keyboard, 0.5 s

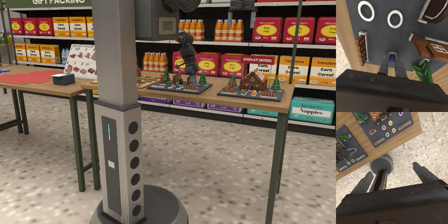R 366 37 1540, 0 100 0, 76 0 -65, 110. L 167 397 1794, 24 97 -11, 42 0 91, 16. Base. Camera 1285, 0 31 95, 100 0 0

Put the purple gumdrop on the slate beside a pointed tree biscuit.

L> f4 i3 j7 x6
